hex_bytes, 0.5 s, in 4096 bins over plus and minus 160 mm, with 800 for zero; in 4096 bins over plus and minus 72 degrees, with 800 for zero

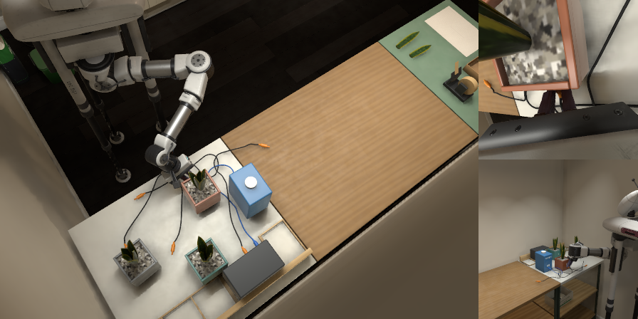R -137 1418 571, 45 89 -1, -75 38 -54, 13. Base. Camera 1465, 3 91 42, 100 -4 0

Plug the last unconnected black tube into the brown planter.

7DA8037F780580B805C19800800800
